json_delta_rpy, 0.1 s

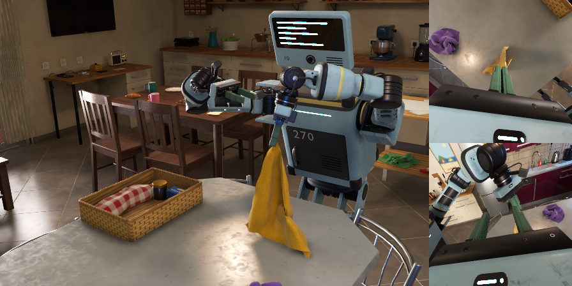R 514 -62 1329, 10 98 -18, 100 -10 0, 50. L 592 90 1219, 29 -14 -95, -85 -49 -19, 2. Base. Camera 1781 793 1685, -74 -59 -32, -61 79 -3

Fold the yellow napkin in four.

{"left": {"position": {"x": -11.3, "y": -8.3, "z": 18.7}, "rotation": {"roll": 0.7, "pitch": -0.5, "yaw": -3.0}, "grip": 0.00}}
